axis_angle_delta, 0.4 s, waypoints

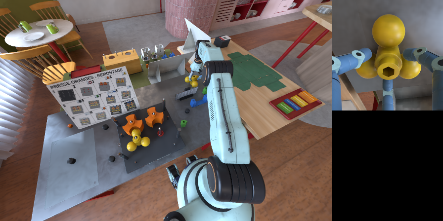R 610 -303 863, 0 -1 -100, 64 77 -1, 54, tips 0 -36 146, 30 17 146, -30 17 146. Base. Camera 38 183 1489, 49 -21 -85, -38 -92 0

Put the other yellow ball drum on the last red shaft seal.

position: 0.0 0.0 -0.9; rotation: -0.27 -0.92 -0.30 0.1; gripper: 5.6; thumb: 0.0 0.0 0.1; index: 0.1 0.0 0.1; middle: -0.1 0.1 0.1
base: 0.0 0.0 0.0
